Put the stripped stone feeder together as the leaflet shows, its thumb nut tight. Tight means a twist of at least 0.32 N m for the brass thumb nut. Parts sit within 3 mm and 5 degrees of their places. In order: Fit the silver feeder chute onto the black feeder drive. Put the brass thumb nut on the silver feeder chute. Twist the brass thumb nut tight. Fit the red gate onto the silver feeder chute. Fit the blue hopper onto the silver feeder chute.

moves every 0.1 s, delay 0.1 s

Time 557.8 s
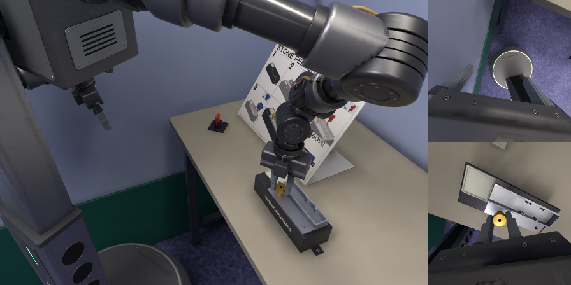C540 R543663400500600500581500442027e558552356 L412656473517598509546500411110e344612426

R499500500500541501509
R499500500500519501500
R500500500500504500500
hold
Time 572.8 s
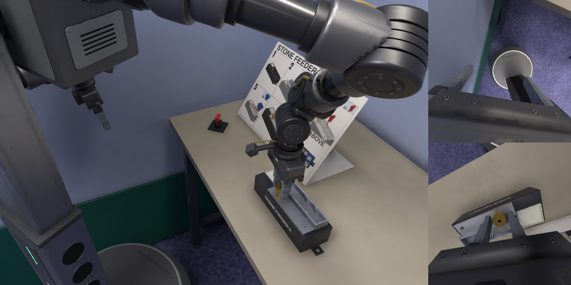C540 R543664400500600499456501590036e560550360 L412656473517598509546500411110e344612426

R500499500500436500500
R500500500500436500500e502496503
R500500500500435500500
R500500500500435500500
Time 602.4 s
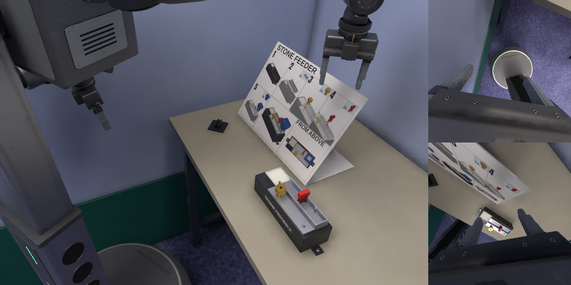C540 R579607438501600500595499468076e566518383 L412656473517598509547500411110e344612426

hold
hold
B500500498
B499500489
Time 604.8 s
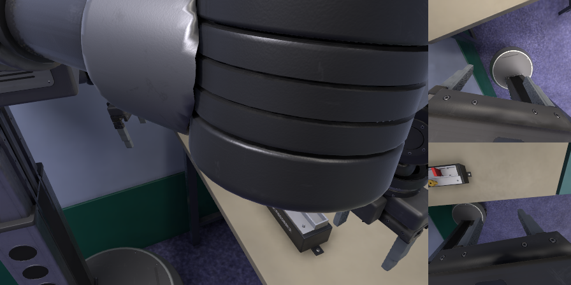C540 R556607324501600499552499415076e515519289 L445656453520598497483500401110e366612458

L505502501 B553500501
B561500501
B563500501
B562500500
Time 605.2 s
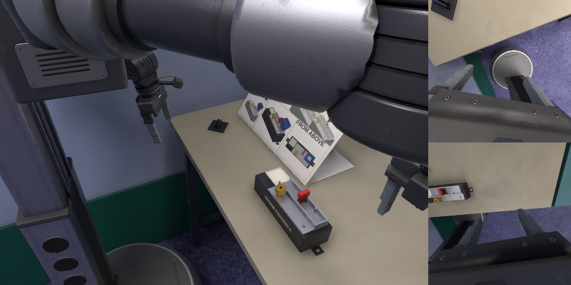C540 R580608330500600499552499415076e539519296 L469656459519598497483500401110e389612465

B557500500
B550500500
B538500500
B525500499
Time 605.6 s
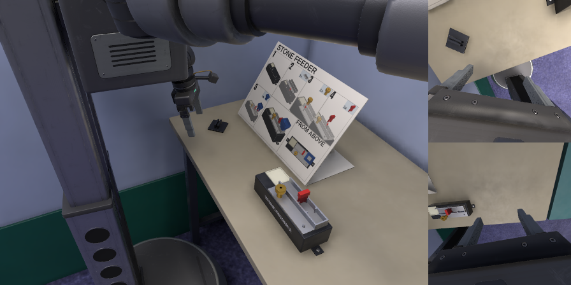C540 R602608337500600499552499415076e559519301 L491656466519598497483500401110e409612470

B512500500
B502500505
B499500513
B499500523
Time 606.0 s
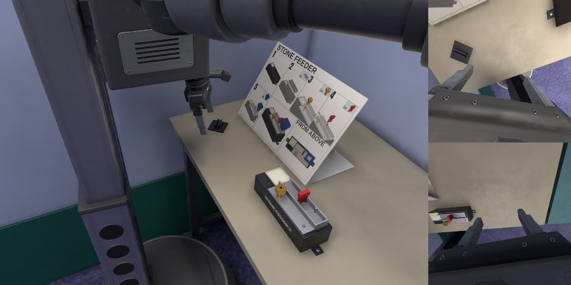C540 R607608339500600499553499415076e564519304 L494656467519598497484500401110e411612470

R502500502 L501499501 B500500533
B500500542
R502500503 B500500551
L499500501 B500500560
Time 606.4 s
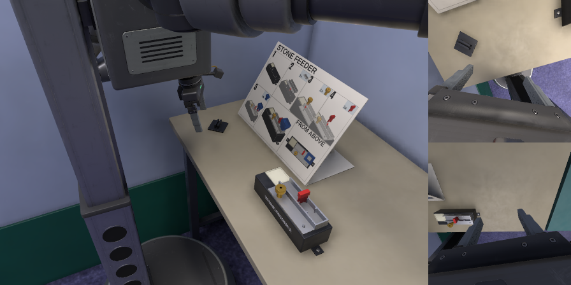C540 R614608356500600499561499421076e577518318 L490656471519598499494500400110e406611465

B500500566
B500500571
B500500575
R501500501 B500500580
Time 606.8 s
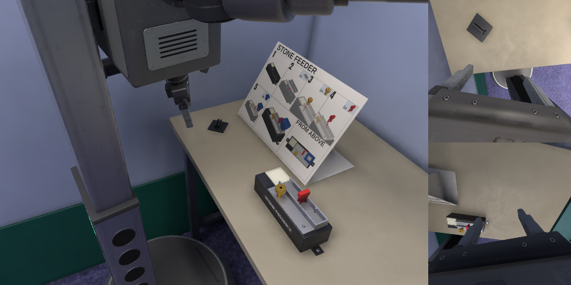C540 R623607389500600499576499435076e595518345 L478656477519598503514500401110e397611454

B500500583
R499499501 L499500500 B500500584
B500500584
B500500583
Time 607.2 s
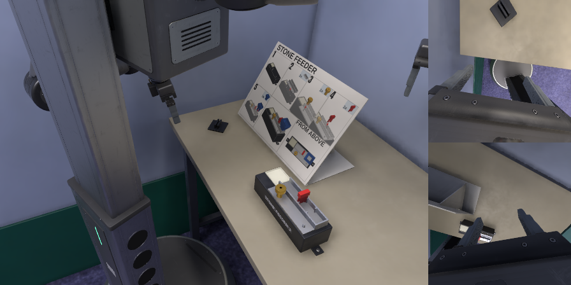C540 R626607431500600499589499455076e608518382 L463656482518598507537500407110e390611439

B500500579
B500500575
B500500570
R500500499 B500500566
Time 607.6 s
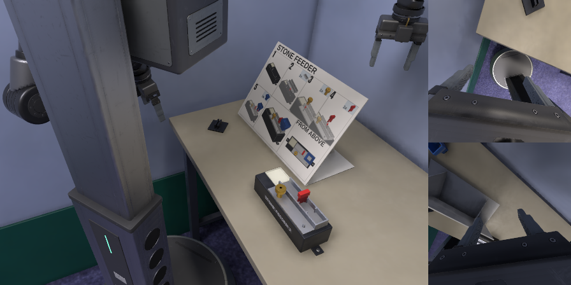C540 R619607465501600499596499474076e612518409 L450656482516598511555500417110e388611428

B500500559
B500500551
R500500499 B500500541
B500500532
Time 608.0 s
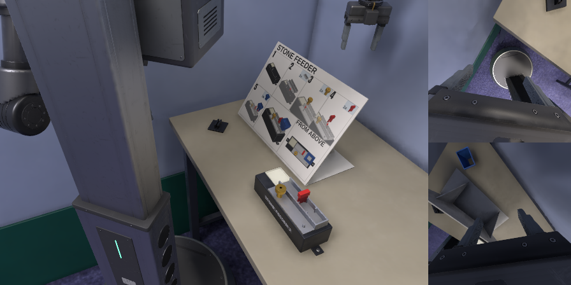C540 R607607496501600500600499493076e611518442 L438656481514598514570500429110e387611415

R501500498 B501500523
B501500512
R501501499 L501501500
R501501499
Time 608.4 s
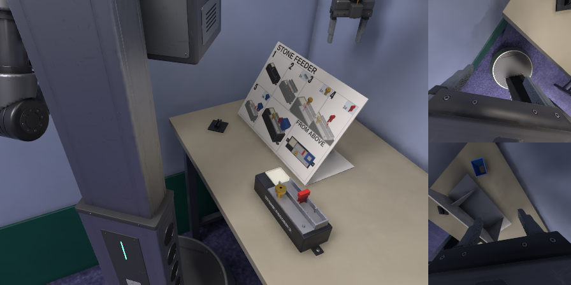C540 R603607505501600500600499498076e610519449 L435656480513598515574500433110e387611412

hold
hold
hold
hold
